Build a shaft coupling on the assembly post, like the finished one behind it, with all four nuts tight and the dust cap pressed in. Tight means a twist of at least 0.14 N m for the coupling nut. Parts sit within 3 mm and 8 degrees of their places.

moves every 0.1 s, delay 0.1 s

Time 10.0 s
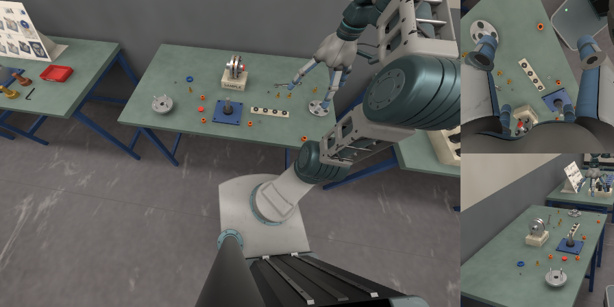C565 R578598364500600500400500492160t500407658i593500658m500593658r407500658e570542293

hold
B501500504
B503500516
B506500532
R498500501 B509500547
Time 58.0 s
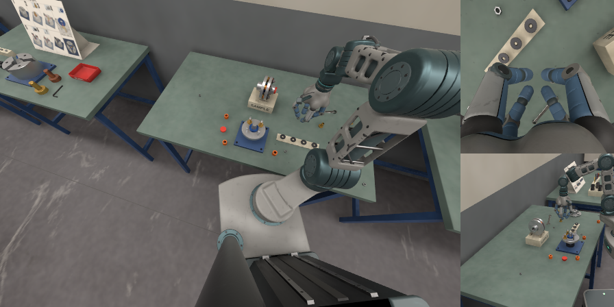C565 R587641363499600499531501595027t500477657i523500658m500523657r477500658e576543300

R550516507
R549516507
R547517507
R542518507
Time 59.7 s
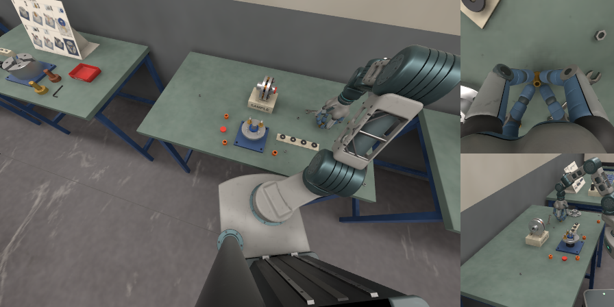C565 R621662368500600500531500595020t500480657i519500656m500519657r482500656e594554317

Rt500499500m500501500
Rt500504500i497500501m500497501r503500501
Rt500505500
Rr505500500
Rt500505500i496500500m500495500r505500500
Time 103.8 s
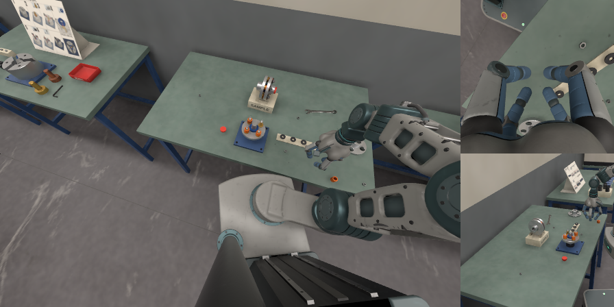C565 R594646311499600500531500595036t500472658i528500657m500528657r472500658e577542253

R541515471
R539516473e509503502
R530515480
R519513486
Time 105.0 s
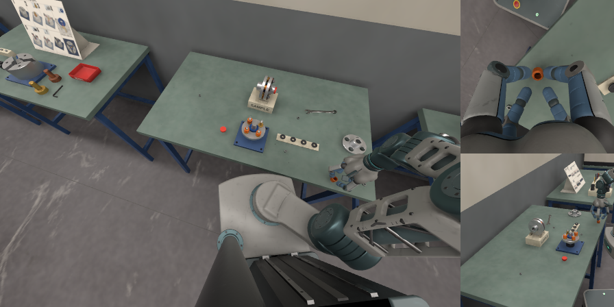C565 R617656295500600500531500595036t500472658i528500657m500528657r472500658e581543254

R500500501
hold
hold
R500507500t500502499i498500499m500498499r503500499
R499514500t500505498i493500497m500493497r507500497
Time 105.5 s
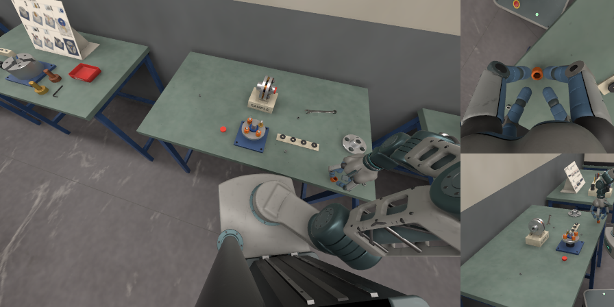C565 R617657295500600500531500595036t500472657i528500657m500528657r472500657e582543255

R499516500t500501500i499500500m500498500r502500500
R499514499t500503499i496500498m500495498r505500498
R500508499t500505498i493500497m500493497r507500497
Rt500501501i500500501m500501501r499500501
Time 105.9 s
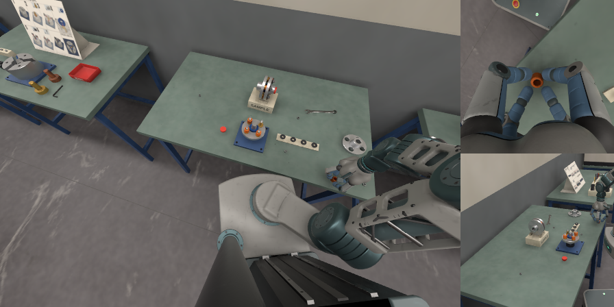C565 R616663295500600500531500595028t500476656i524500656m500523656r477500656e584544258

Rt500499501i501500501m500500501r500500501
Rt500501500i497500500m500497500r503500500
Rt500500501i502500501m500501501r499500501
Rt500503501i499500502m500499502r501500502
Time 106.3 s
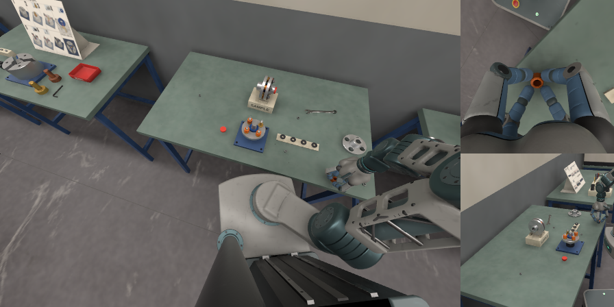C565 R616663295500600500531500595023t500478656i521500655m500520656r480500656e584544258

Ri500500502m500499502r501500502
Rt500505500i498500501m500497501r503500501
Rt500504500i496500500m500496500r504500500
Rt500501499i499500499m500498499r502500499
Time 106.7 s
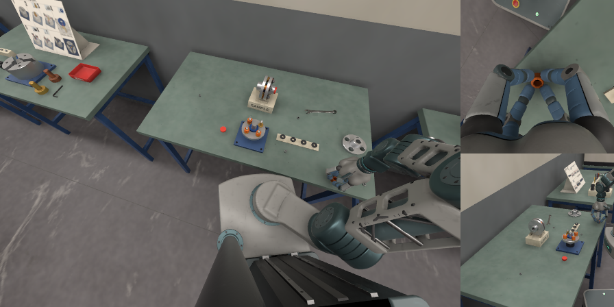C565 R616663295500600500531500595021t500480658i521500657m500520658r480500658e584544258

Rt500504498i495500498m500493497r506500497
Rt500507496i490500495m500489494r511500494
Rt500508496i489500495m500488494r512500494
hold
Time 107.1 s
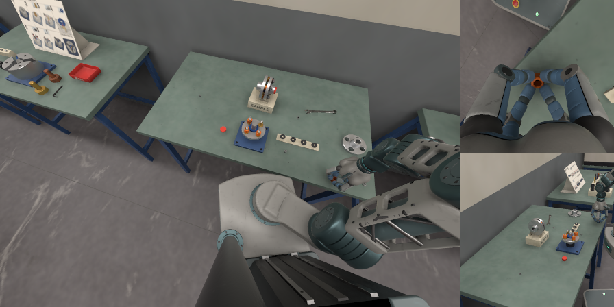C565 R616663295500600500531500595018t500481657i519500657m500518657r482500657e584544258

hold
R500494500
R498488502
R487483510
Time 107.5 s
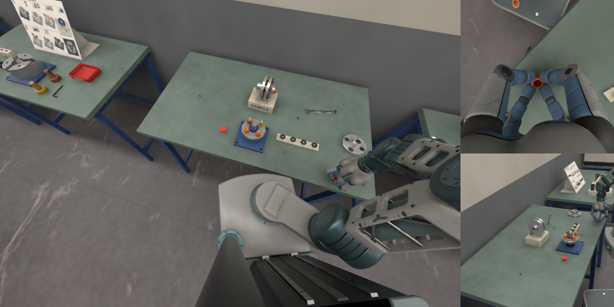C565 R616661295500600500531500595018t500482657i519500657m500518657r482500657e584544257

R475481519
R466480526
R461482530
R459484532
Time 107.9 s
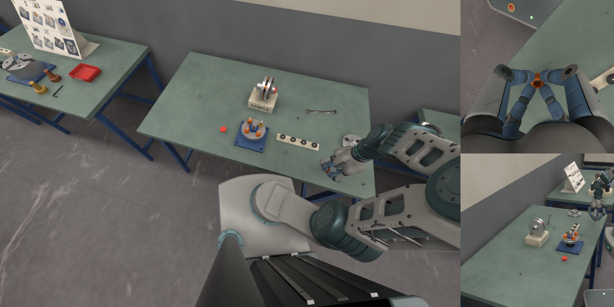C565 R605653303501600500531499595018t500482657i519500657m500518657r482500657e578542255

R458485532
R458485531
R458485531
R459485532
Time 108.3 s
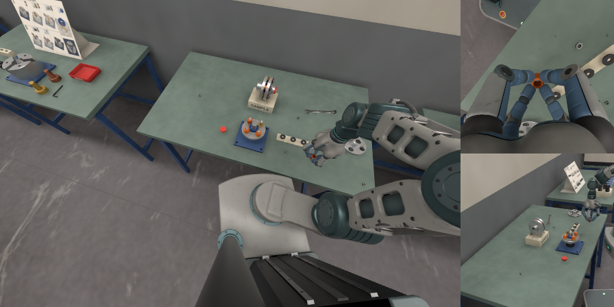C565 R585646318501600500531500595018t500482657i519500657m500518657r482500657e578542258

R459485532
R459485532e497502524
R458485532
R458486531
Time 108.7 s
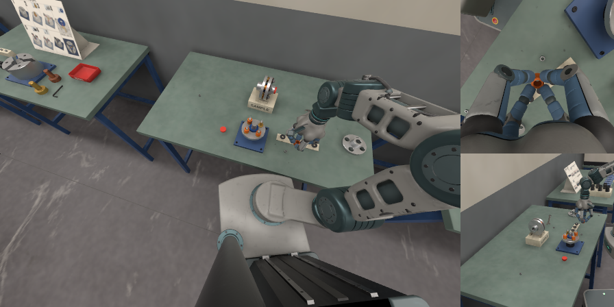C565 R568639332501600500531500595018t500482657i519500657m500518657r482500657e577542268

R458486533
R459486533
R459487532
R460489531
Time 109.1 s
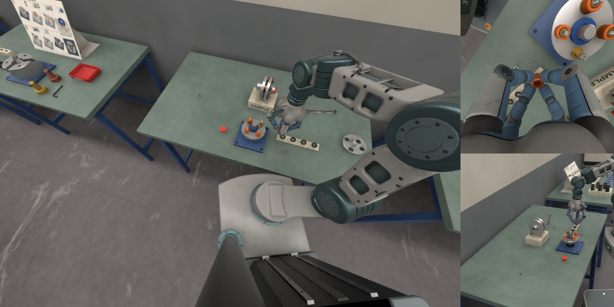C565 R552634344500600500531500595018t500482657i519500657m500518657r482500657e575543279

R462492529
R470497523
R479501515
R490502507
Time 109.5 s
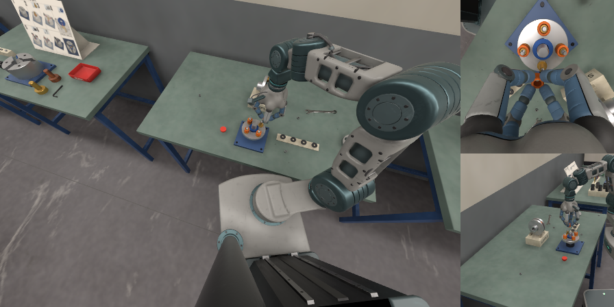C565 R538632355500600500531500595018t500482657i519500657m500518657r482500657e570545292

R497501502
hold
hold
hold
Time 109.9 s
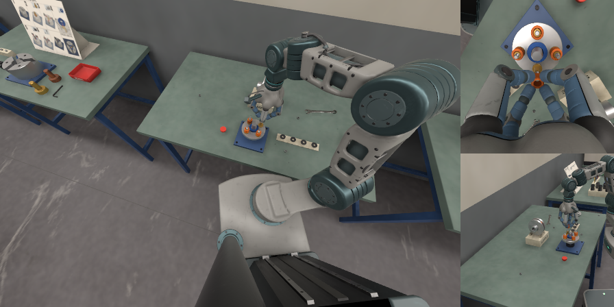C565 R536632356500600500531500595018t500482657i519500657m500518657r482500657e568546295

R500503500
R501506500
R501511500
R500514500
R500515500t500506497m500488494r510501495
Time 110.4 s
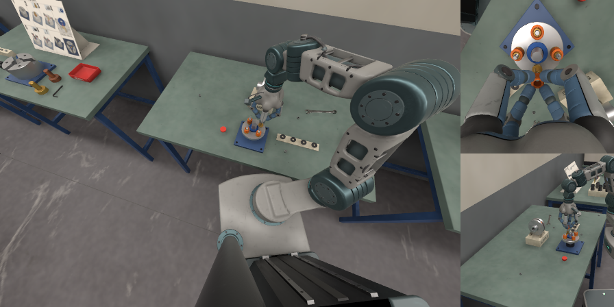C565 R536634356500600500531500595018t500482657i519500657m500518657r482500657e568546296

R500515500
R500515500
R500513500
R500508500
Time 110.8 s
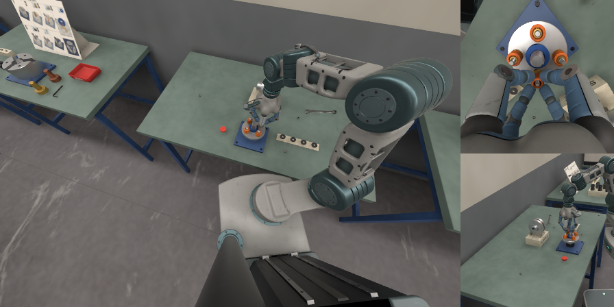C565 R536641356500600500531500595018t500481657i519500657m500518657r482500657e567547298

hold
hold
Rt500505498i492500497m500491496r507500497
Rt500502500i497500499m500497499r502500499
Rt500499500i501500500m500501500r499500500
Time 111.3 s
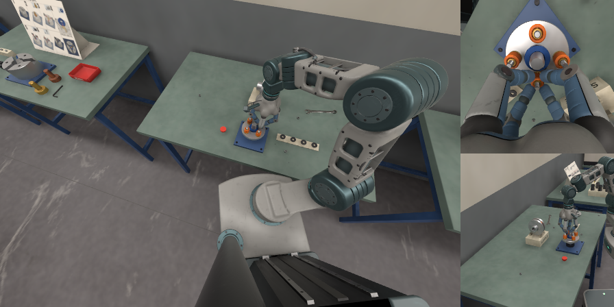C565 R536643356500600500531500595018t500481657i519500657m500518657r482500657e567547298

Rt500497500i503500500m500503500r497500500
R500501500t500497500i504500500m500503500r497500500
hold
Rt500498500i501500500m500503500r497500500
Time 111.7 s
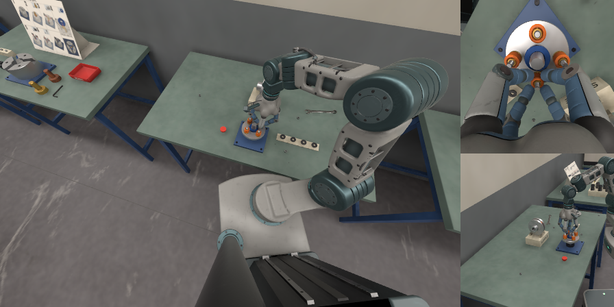C565 R536643356500600500531500595023t500479657i522500657m500521657r480500657e567547298

Ri501500500
Rt500498500m500502500r498500500
Rr498500500
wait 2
R500493500t500488500i513500500m500513500r488500500
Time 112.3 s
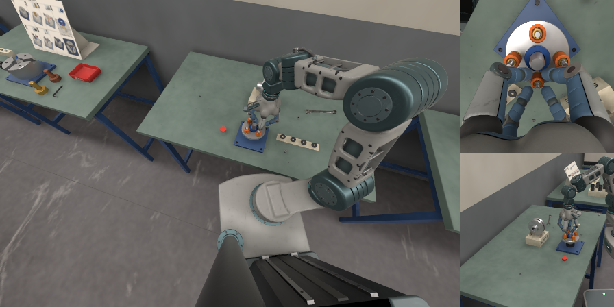C565 R536643356500600500531500595029t500476657i524500657m500524657r476500657e567547298

R500486500t500484500i517500500m500517500r484500500
R500479500
R503475500i508500500m500508500r492500500
R516476498500499500500
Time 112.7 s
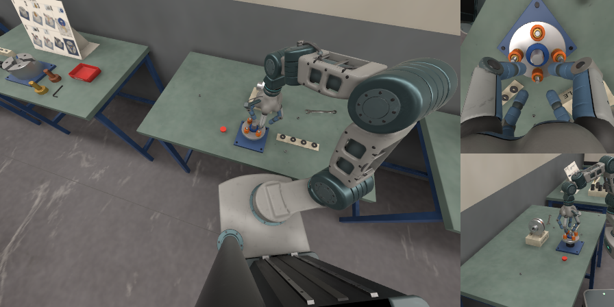C565 R537635356500600500531500595060t500460657i540500657m500540657r461500657e568546295

R531481496
R546490493499499500500
R553499493499498500500
R556505492500498499500
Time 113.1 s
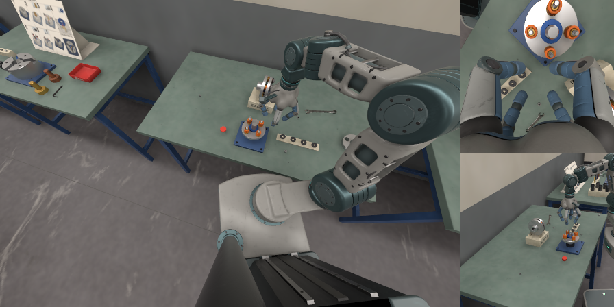C565 R554630354499600500529500596062t500460657i540500657m500540657r460500657e574544288

R555507492500498499500
R555509492500498500500
R555510492500498500500e509505491
R556509492
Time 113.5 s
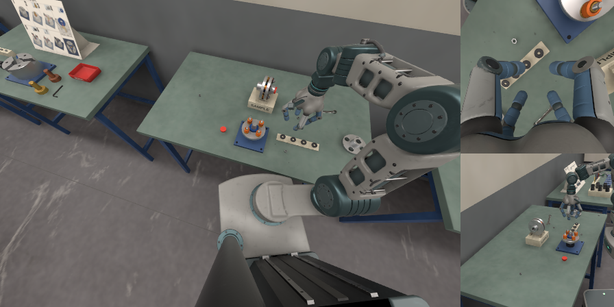C565 R578634350499600500526500597062t500460657i540500657m500540657r460500657e579544282

R555509491500499499500
R555510494500498499500
R555510493500498499500
R555510492
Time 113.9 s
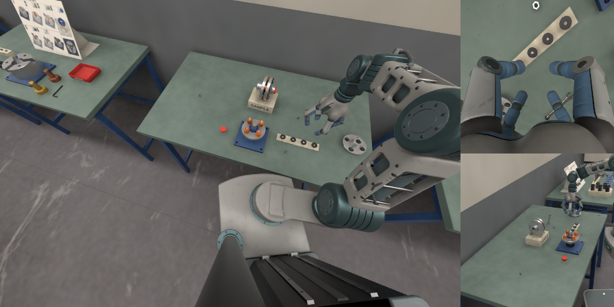C565 R601638347499600500523500597062t500460657i540500657m500540657r460500657e585546282

R555510492500499499500
R555510493500498499500
R555510492500498499500
R555511492500498499500e524514508
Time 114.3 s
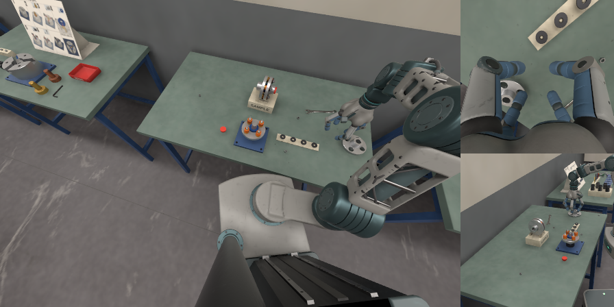C565 R622642344499600500521500598062t500460657i540500657m500540657r460500657e591548284

R555512493
R553513492501499499500
R549514493501498499500
R538514495
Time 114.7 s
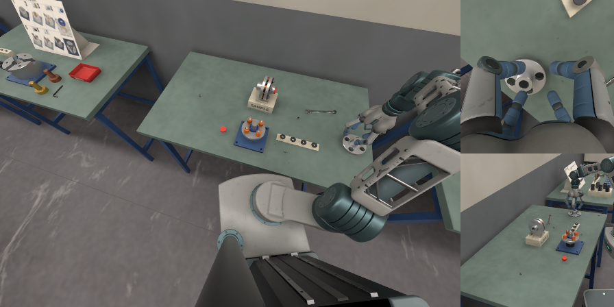C565 R647648340500600500518500598062t500460657i540500657m500540657r460500657e604556289

R525513498
R511508500
hold
hold
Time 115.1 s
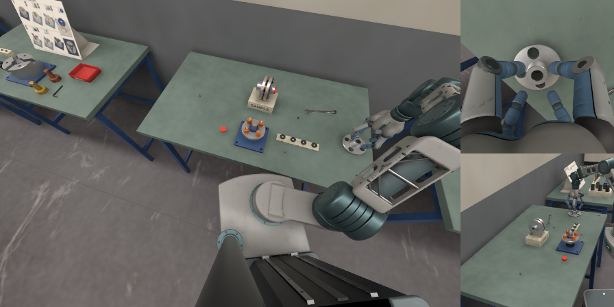C565 R654652339500600500517500599062t500460657i540500657m500540657r460500657e608559291

hold
R500508500t500504500i496500500m500496500r504500500
R500517500t500503499i496500499m500495499r505500499
R500520500t500503500i497500500m500497500r503500500
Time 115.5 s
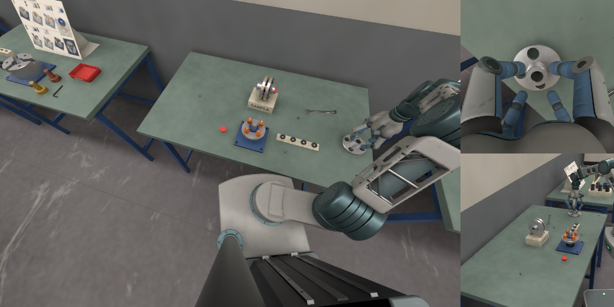C565 R654654339500600500517500598058t500462657i539500657m500539657r461500657e609559291

R499517499t500502499i497500499m500496499r503500499
R499510499t500501501i499500501m500500501r500500501
Rt500502499i497500499m500496499r504500499
Rt500498501i501500501m500501501r499500501
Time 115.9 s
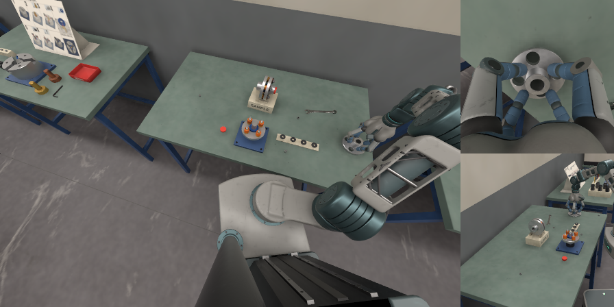C565 R654660339500600500517500598053t500464657i536500657m500536657r464500657e610561292

Rt500499500i501500500m500501500
Rt500504501i496500501m500496501r503500501
Rt500510500i491500500
Rt500506500i496500500m500495500r505500500
Rt500505500i495500500m500494500r506500500
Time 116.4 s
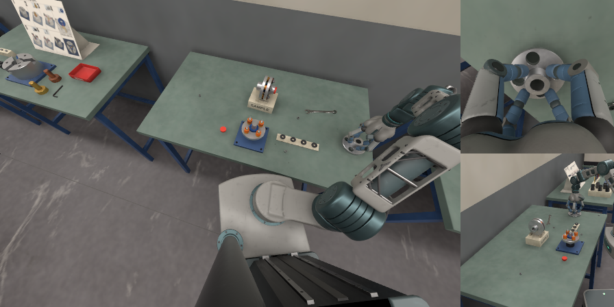C565 R654660339500600500517500598043t500470657i531500657m500532658r467500658e610561292

Rt500501499i499500499m500498499r502500499
Rt500508497i488500495m500487495r512500495
Rt500515493i477500489m500477489r522500489
Rt500520490i471500485m500470484r528500485
